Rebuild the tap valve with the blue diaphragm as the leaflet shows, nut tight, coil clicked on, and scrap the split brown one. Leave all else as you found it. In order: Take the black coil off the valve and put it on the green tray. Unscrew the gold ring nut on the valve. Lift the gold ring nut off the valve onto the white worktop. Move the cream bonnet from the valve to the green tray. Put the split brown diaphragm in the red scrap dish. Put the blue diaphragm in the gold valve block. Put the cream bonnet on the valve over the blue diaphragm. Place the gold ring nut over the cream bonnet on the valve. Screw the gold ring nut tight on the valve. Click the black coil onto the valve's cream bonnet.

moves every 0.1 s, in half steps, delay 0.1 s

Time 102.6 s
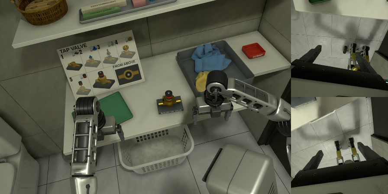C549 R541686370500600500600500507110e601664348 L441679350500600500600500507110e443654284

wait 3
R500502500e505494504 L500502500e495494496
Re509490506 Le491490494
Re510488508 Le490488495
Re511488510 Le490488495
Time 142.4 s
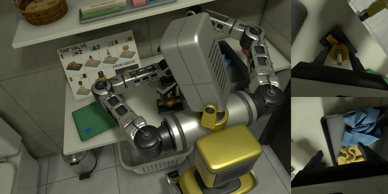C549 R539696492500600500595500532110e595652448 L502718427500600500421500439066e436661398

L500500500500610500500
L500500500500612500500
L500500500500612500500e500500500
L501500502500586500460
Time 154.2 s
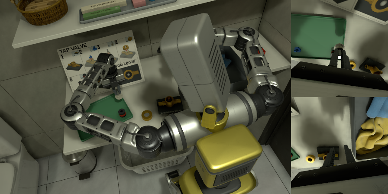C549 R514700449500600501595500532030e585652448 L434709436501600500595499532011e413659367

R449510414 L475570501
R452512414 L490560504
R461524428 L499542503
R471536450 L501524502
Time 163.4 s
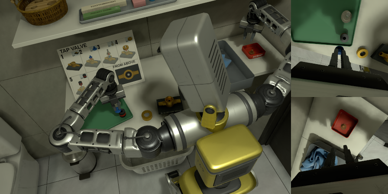C549 R616698506505599516582505443026e637657430 L442707411499600500595501532011e408660346

L599500531e517486581
L599500531e524488584
L602502529e533486588
L602502529
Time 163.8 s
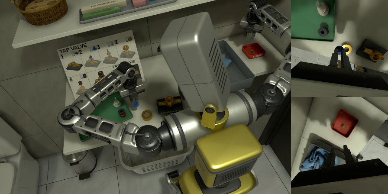C549 R616698506505599516582505443026e637657430 L463707417499600500595501532011e412658364

L602498529
L602496529
L601496527
L596496526
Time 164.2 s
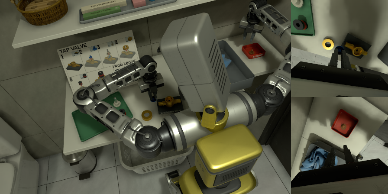C549 R616698506505599516582505443026e637657430 L486707423499600500595501532011e423655383

L584500521e559488558
L559514516
L534528510
L515530505
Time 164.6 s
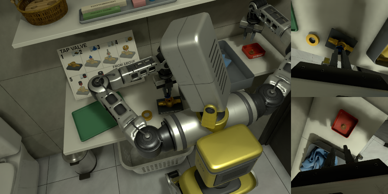C549 R616698506505599516582505443026e637657430 L501708427499600500595501532011e436654396

L504522502
R500500500 L500512500
hold
hold
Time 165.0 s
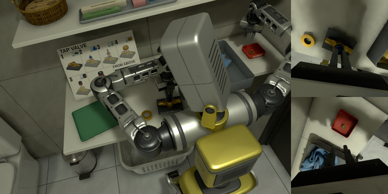C549 R616698506505599516582505443026e637657430 L503712428500600500595500532011e437656398

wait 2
L497504499
L497508499
L500510500
L500510500
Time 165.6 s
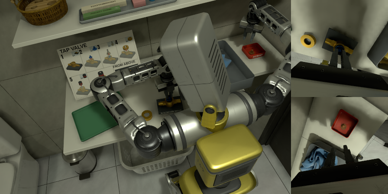C549 R616698506505599516582505443026e637657430 L502713428500600500595500532011e437657398

L500510500
L500508500
L501508502
L501510502
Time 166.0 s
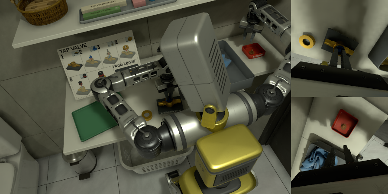C549 R616698506505599516582505444026e637657430 L502716428500600500595500532011e437658398

L500512500
L499508498
hold
hold
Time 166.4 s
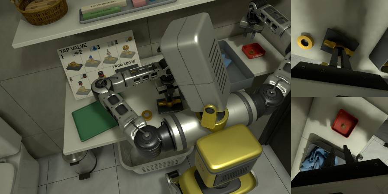C549 R616698506505599516582505444026e637657430 L502717428500600500595500532011e437659398

L500500500500500500515
hold
hold
hold
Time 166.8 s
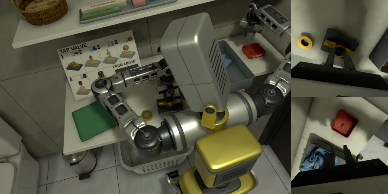C549 R616698506505599516582505444026e637657430 L502717428500600500595500532026e437659398

L498492501
L498476501
L482464504
L455460507
L427468507
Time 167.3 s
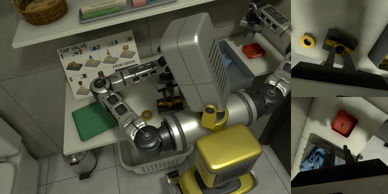C549 R616698506505599516582505443026e637657430 L501713428500600500595500532026e436657397

L409482509
L399492508500500500506
L398496509e451502439
L398496509e461498444
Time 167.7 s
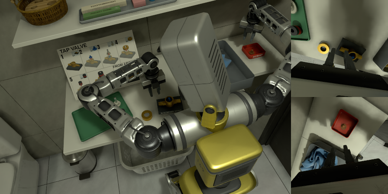C549 R616698506505599516582505444026e637657430 L482708430500600500595500532032e425656386

L402496509
L403496510
L403496510
L401496511
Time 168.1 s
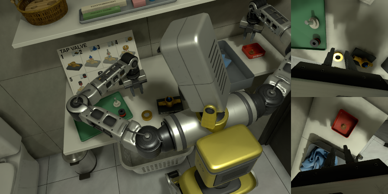C549 R616698506505599516582505444026e637657430 L458707432500600500595500532032e416657372

L404496512
L409502512
L416514509e491502477
L436524506
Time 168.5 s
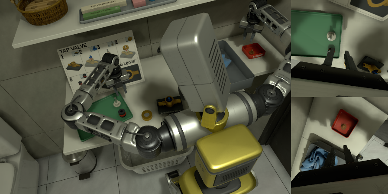C549 R616698506505599516582505444026e637657430 L440707434500600500595500532032e414659368

L464528506
L486526504
hold
hold
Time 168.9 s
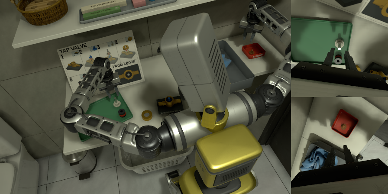C549 R616698506505599516582505443026e637657430 L431712436500600500595500532032e413660366

hold
L500500500
L500504500
L501518502
L499534503
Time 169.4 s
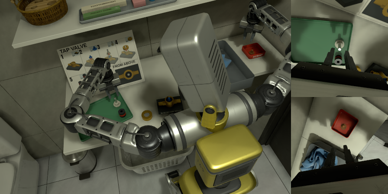C549 R616698506505599516582505443026e637657430 L431713436500600500595500532032e413661366

L499544503
L499546503
L498534501
L500520500
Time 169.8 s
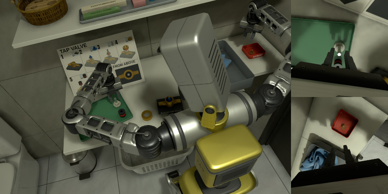C549 R616698506505599516582505443026e637657430 L430722436500600500595500532032e413664366

hold
hold
L500500500500500500468
hold
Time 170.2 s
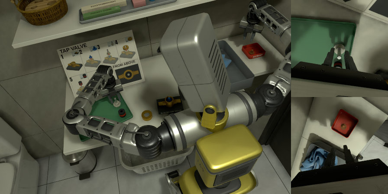C549 R616698506505599516582505444026e637657430 L431724436500600500595500532032e413665366

hold
hold
hold
hold
L500482500
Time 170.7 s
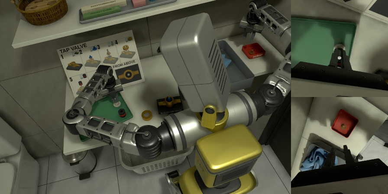C549 R616698506505599516582505444026e637657430 L430724436500600500595500532011e413665366

L502460499
L506434499
L517418497e502464499
L548430494
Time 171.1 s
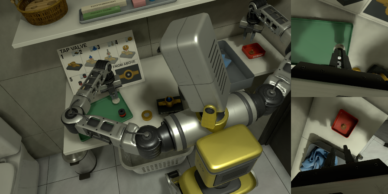C549 R616698506505599516582505443026e637657430 L431713436500600500595500532011e413662366

L578452490
L599472489
L606484489
L607490491
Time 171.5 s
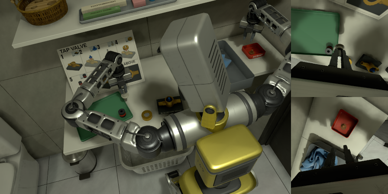C549 R616698506505599516582505443026e637657430 L449704434499600500595500532011e415657369

L607490491e523486542
L607490491e532480548
L607492491
L606494489
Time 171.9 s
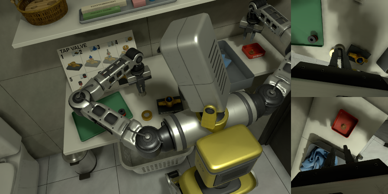C549 R616698506505599516582505443026e637657430 L472702432499600500595500532011e420654379

L603494488
L599492489
L591494491
L569510493
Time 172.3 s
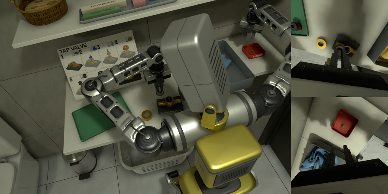C549 R616698506505599516582505443026e637657430 L496700429499600500595501532011e434651394

L544524494
L520526497
L506520499
L500512500
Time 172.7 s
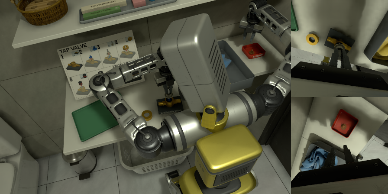C549 R616698506505599516582505444026e637657430 L502705428500600500595500532011e437652397

hold
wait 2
L500500500
L500504500
L500508500
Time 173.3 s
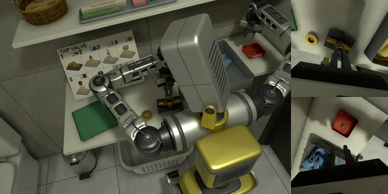C549 R616698506505599516582505444026e637657430 L502706428500600500595500532011e437653397

L500510500e500498500
L500510500
L499510498
L499512498
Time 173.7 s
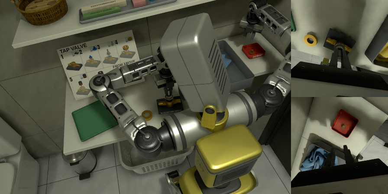C549 R616698506505599516582505443026e637657430 L502708428500600500595500532011e437654397

L500510500
L500510500
L500512500
L500512500
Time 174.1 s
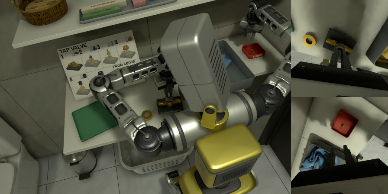C549 R616698506505599516582505443026e637657430 L502710428500600500595500532011e437654397

L500510500
L500508500
hold
hold
L500500500
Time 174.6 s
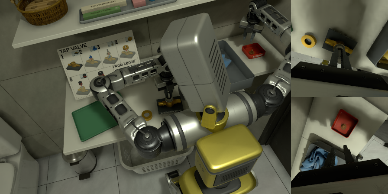C549 R616698506505599516582505443026e637657430 L502712428500600500595500532011e437656397

hold
hold
hold
L500500500500500500519
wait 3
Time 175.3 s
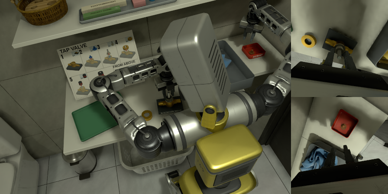C549 R616698506505599516582505443026e637657430 L502712428500600500595500532030e437656397

L500494500500496500500
L500480500500488500500
L493462497500482500500
L480446491500480500500
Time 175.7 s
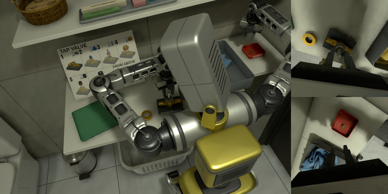C549 R616698506505599516582505443026e637657430 L501708428500600500592500539030e436653397

L461448482500480500500
L433480468500482500500
L414510459500482500540
L407522456500480500540
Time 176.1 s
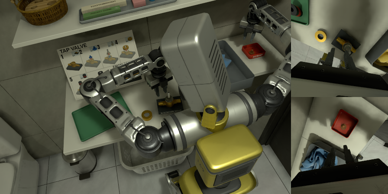C549 R616698506505599516582505444026e637657430 L488703422500600501586500552034e426652386

L414528459500480500540e443514418
L430542466498480501500e454520429
L450556476498480501500e470528451
L473568486498480501500
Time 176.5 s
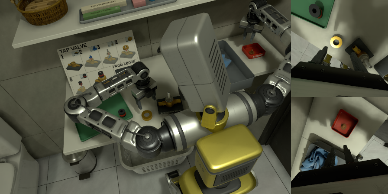C549 R616698506505599516582505444026e637657430 L474710415500600500578500563074e417655373

L491568494500480500500
L500556500500482500500
L501536502500484500500
L500516500
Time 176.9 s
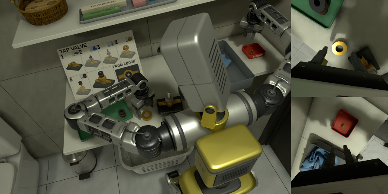C549 R616698506505599516582505443026e637657430 L472723414500600500568500573074e415662370

L500504500
hold
hold
L500512500
L500524500
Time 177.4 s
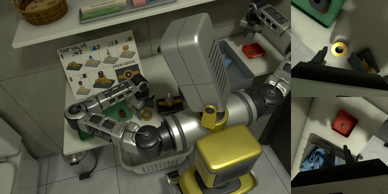C549 R616698506505599516582505443026e637657430 L472724414500600500567500575074e415663370

L500532500
L500530500
L500522500
L500512500
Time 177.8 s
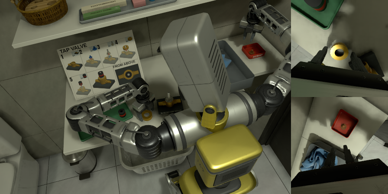C549 R616698506505599516582505443026e637657430 L472730414500600500567500575074e415666370

L500506500
hold
hold
L500500500500500500460
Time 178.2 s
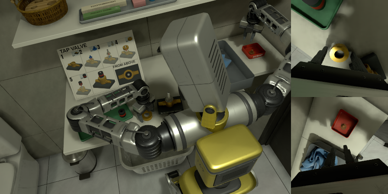C549 R616698506505599516582505443026e637657430 L472732414500600500567500575074e415667370

L500500500500500500460
L500500500500500500460
L500500500500500500490
L500500500500500500490
L500500500500500500490
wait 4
L499484498500498500500
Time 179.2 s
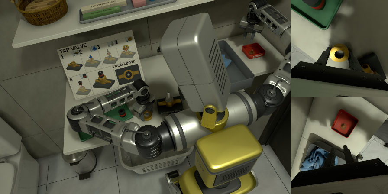C549 R616698506505599516582505444026e637657430 L472732414500600500567500575055e415667371

L499464498500494500500
L498438501500488500500e500466496
L501420502500482500500
L509408506500478500500
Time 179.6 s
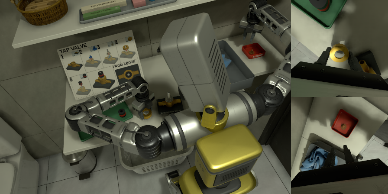C549 R616698506505599516582505444026e637657430 L472724414500600500563500578055e415663370

L519410512500478500500
L544426522500480500500
L568446531500478500500
L583462536500478500500e560464578
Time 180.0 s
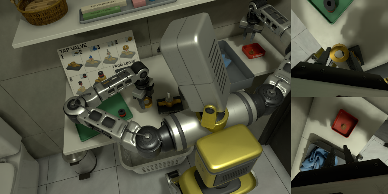C549 R616698506505599516582505443026e637657430 L479705417500600500548500588055e420653379

L587468538500478500500
L580472535500480500500
L571478532502480499500
L550496524502478499500
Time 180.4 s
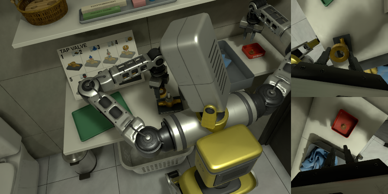C549 R616698506505599516582505443026e637657430 L496698425499600500533500594055e434647393

L530516514500480500500
L513524506499486498500
L506520501501492497500
L500510500
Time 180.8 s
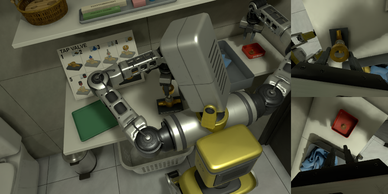C549 R616698506505599516582505444026e637657430 L502701428500600500521500598055e437648396

hold
hold
L499514498
L499532498
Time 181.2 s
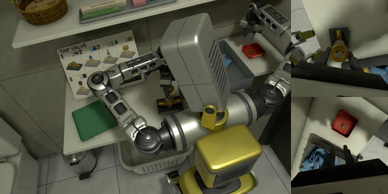C549 R616698506505599516582505444026e637657430 L502702428501600500520500598055e437648396

L499546498
L498550501
L498548501e499516503
L500538500
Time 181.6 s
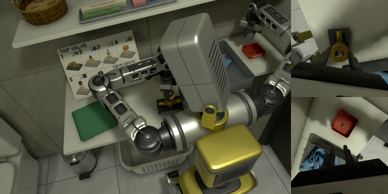C549 R616698506505599516582505444026e637657430 L502712427500600500520500598055e436654397

L500526500
L500518500
L500514500
L500514500
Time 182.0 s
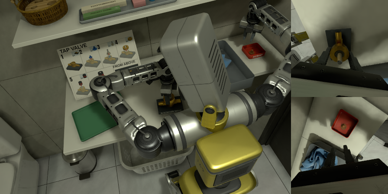C549 R616698506505599516582505444026e637657430 L502717428501600500520500598055e436656397

hold
hold
L500504500501546502500
L500504500501592502500
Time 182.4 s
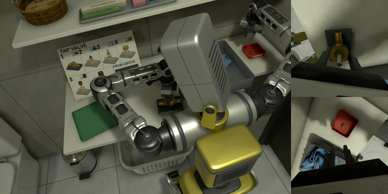C549 R616698506505599516582505444026e637657430 L502718428501600500520500598055e436656397

L500504500500610500500
L500504500500612500500e500502500
L500504500500612500500
L500504500500612500500
